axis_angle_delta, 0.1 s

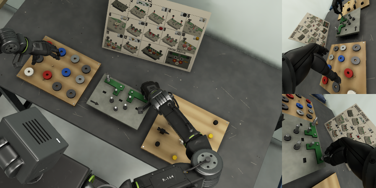R 530 -133 93, 1 2 -100, 71 71 2, 7, tips 12 30 104, 20 49 105, 5 50 105, -9 36 47, -19 35 43. L 450 281 144, 0 0 -100, -71 71 0, 81, tips 13 10 103, 18 -89 104, 3 -90 105, -11 -90 102, -24 -88 86. Base. Camera 34 -251 1396, 35 10 -93, 46 -89 8

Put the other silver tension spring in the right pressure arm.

right position: 0.0 -0.1 -0.7; gripper: 0.0; thumb: 0.1 0.8 -0.2; index: -0.1 -0.2 -0.1; middle: 0.0 -0.6 -0.3; ring: 0.0 -0.1 0.1; little: 0.1 0.0 0.1
left position: 0.0 0.0 0.0; thumb: 0.0 0.0 0.0; index: 0.0 0.0 0.0; middle: 0.0 0.0 0.0; little: 0.0 0.0 0.0
base: 0.0 0.0 0.0
